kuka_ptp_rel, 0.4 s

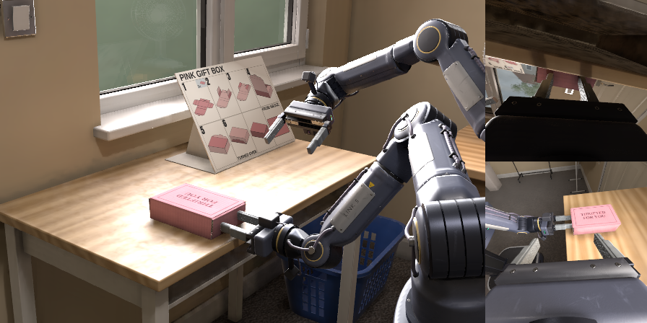R joints 10 47 -7 65 44 84 -117, 584 -169 167, 0 87 -50, 100 0 0, 110. L joints -60 96 -46 103 45 -63 -148, 596 27 26, 100 -1 0, 1 99 -13, 49. Torso joints 425. Base. Camera -176 1061 609, 56 -76 -32, -80 -60 3

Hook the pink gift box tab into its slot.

L: PTP_REL {A1 1.45, A2 0.27, A3 -1.00, A4 -2.50, A5 -0.72, A6 1.36, A7 -0.48}
